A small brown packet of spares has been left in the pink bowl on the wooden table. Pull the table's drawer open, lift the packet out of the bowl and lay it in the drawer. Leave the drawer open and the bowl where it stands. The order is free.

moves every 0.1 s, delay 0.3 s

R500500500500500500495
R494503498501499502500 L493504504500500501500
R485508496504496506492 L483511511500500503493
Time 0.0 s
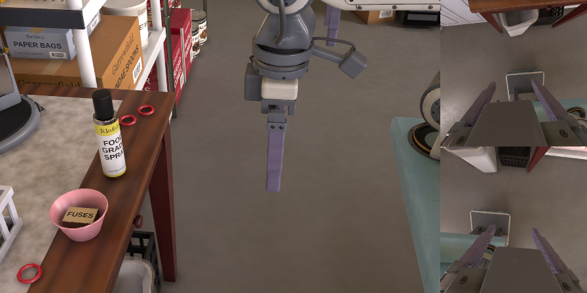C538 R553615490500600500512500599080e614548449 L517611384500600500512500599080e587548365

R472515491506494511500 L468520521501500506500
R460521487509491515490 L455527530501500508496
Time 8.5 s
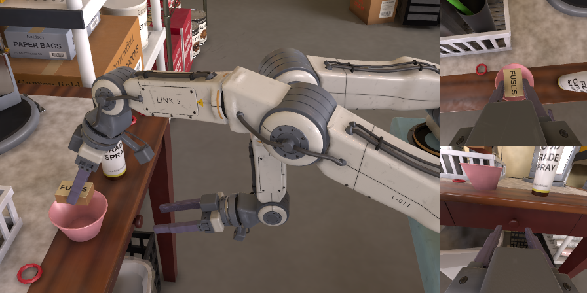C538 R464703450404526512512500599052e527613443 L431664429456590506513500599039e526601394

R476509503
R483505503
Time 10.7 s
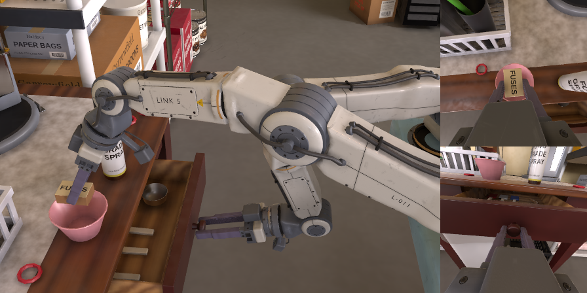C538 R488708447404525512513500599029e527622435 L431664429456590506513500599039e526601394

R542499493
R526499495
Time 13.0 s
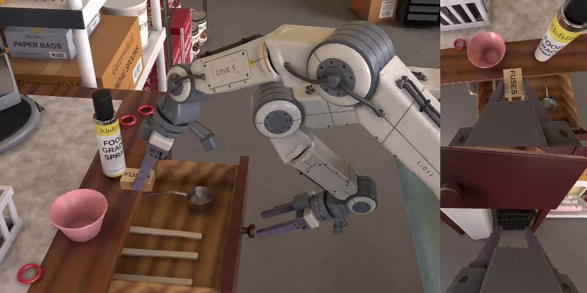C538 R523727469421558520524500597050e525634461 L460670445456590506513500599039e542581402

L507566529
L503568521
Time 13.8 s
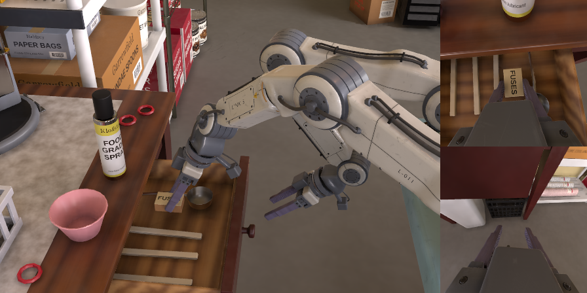C538 R528729484432570521529499596050e532625488 L470704463457590505512500599039e540604417

hold
hold
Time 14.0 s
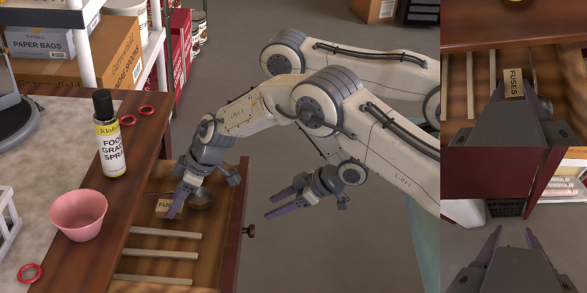C538 R528729483432570521529499596050e532625488 L470709463456590505512500599039e539608418

hold
L500500500500500500514
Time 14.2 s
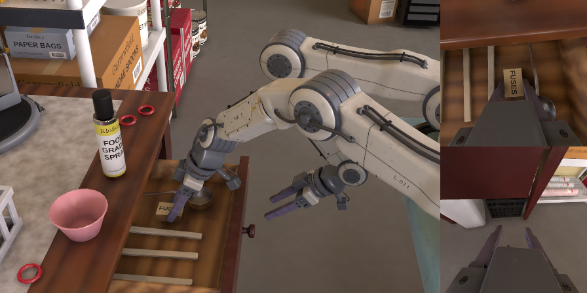C538 R528729483432570521529499596050e532625488 L470712463456590505512500599039e539610418

L500500500500500500508
L501498499
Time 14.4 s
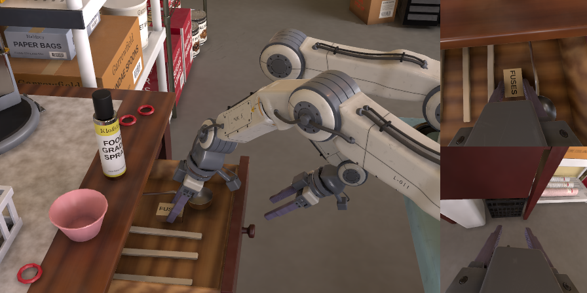C538 R528729483432570521529499596050e532625488 L470712463456590505512500599039e539610419

L505490499
L510478498
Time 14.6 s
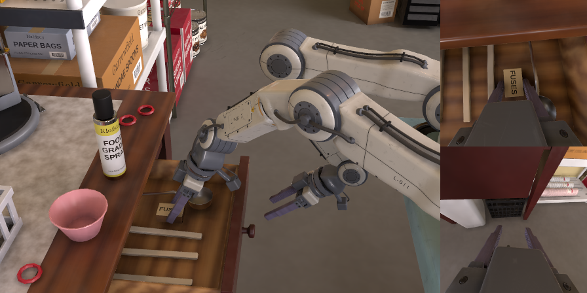C538 R528729483432570521529499596050e532625488 L470712463456590505512500599053e539610419

L517464498
L523452497
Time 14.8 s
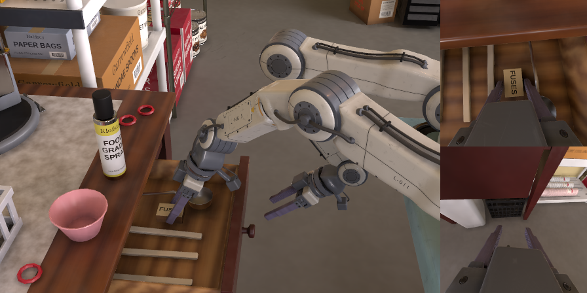C538 R528729483432570521529499596050e532625488 L470712463456590505512500599047e539610419

L528442496
L531438495
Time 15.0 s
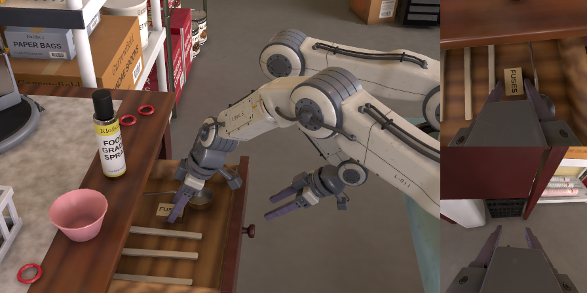C538 R528729483432570521529499596050e532625488 L471710463456590505512500599047e540607418

L529443496
L524453496
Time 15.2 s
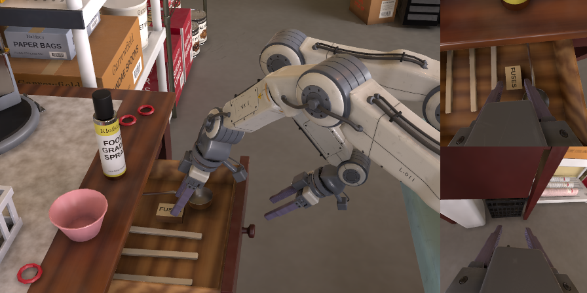C538 R528729483432570521529499596050e532625488 L474703462456590506512500599047e542600417

L516469497
hold
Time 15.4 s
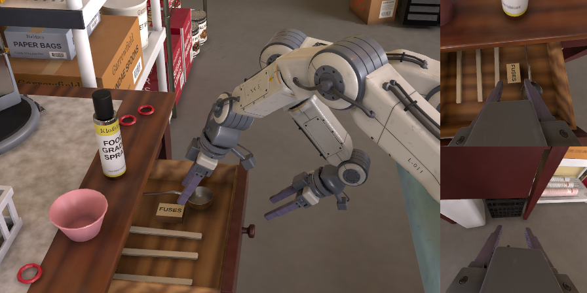C538 R528729483432570521529499596050e532625488 L479694462456590506512500599047e546591416

hold
hold
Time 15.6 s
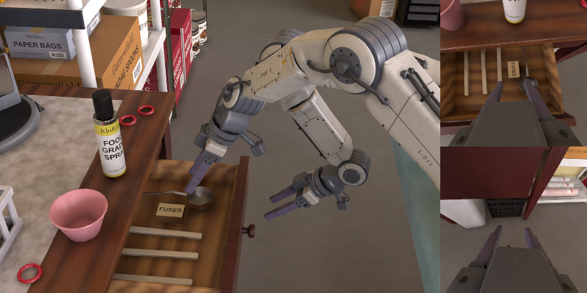C538 R528729483432570521529499596050e532625488 L483685461456590506512500599047e550584414

hold
hold
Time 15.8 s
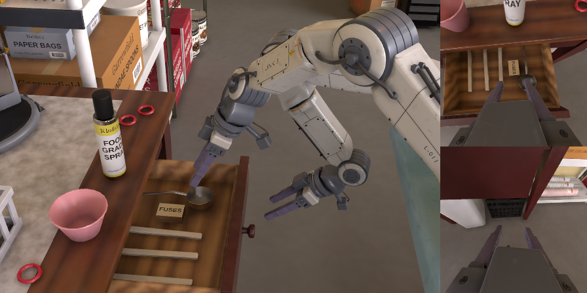C538 R528729483432570521529499596050e532625488 L485682461456590506512500599047e552581412

hold
hold
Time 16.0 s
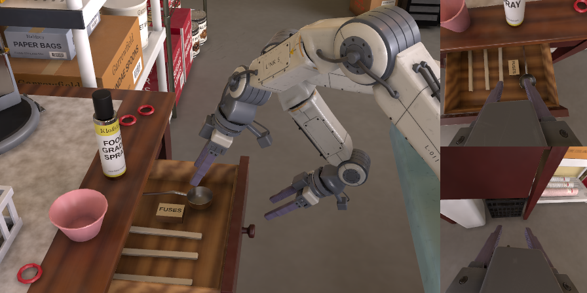C538 R528729483432570521529499596050e532625488 L485681461456590506512500599047e552581412

hold
hold
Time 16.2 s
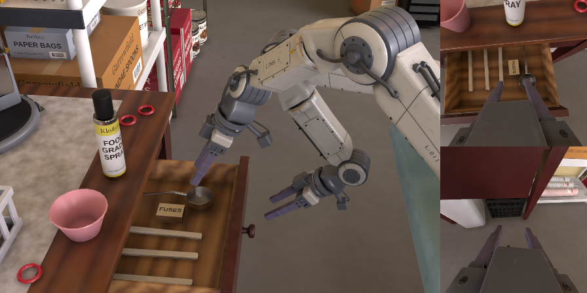C538 R528729483432570521529499596050e532625488 L485681461456590505512500599047e552581412

hold
hold
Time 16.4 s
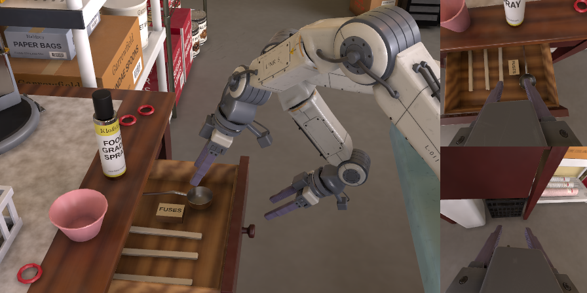C538 R528729483432570521529499596050e532625488 L485681461456590505512500599047e552581412

hold
hold
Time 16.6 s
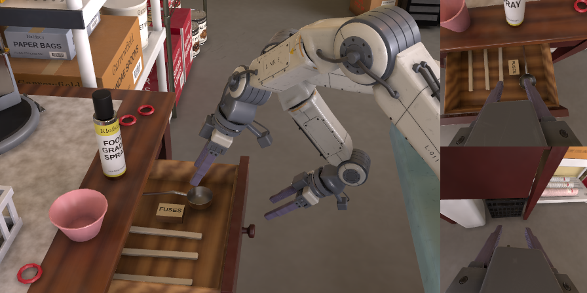C538 R528729483432570521529499596050e532625488 L485681461456590505512500599047e552581412

done
